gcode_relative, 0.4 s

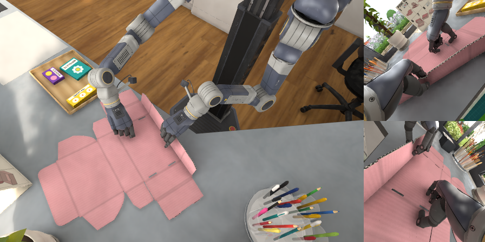R 576 -97 749, 0 -1 -100, 26 97 -1, 28, tips 16 17 106, 16 77 107, 6 44 74, -10 40 66, -21 39 60. L 491 53 790, 13 -4 -99, -95 28 -14, 0, tips 17 -40 123, 22 -54 124, 8 -52 126, -12 -52 115, -28 -86 110. Base. Camera 807 282 1554, -45 -26 -86, -65 75 11

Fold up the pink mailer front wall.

T1 G91 G1 X0.0 Y0.0 Z0.0 A0.0 B0.0 C0.0 S32.2
T1 M100 (index) 0.0 1.3 0.0
T2 M100 (ring) -0.1 -20.1 8.0
